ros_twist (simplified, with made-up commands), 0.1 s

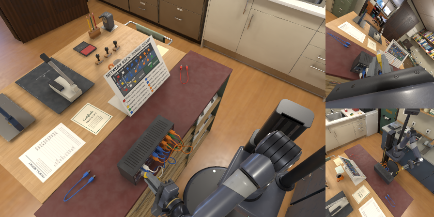R 379 -338 1197, -27 -93 -24, -54 -7 84, 13. Base. Camera 567 -151 2005, -47 -33 -82, -57 82 0

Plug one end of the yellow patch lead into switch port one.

twist: {linear: {x: 0.001, y: 0.013, z: -0.141}, angular: {x: 0.12, y: 0.35, z: -0.22}}
gripper: {position: 0.000}
cmd_vel: {linear: {x: 0.000, y: 0.000}, angular: {z: 0.00}}
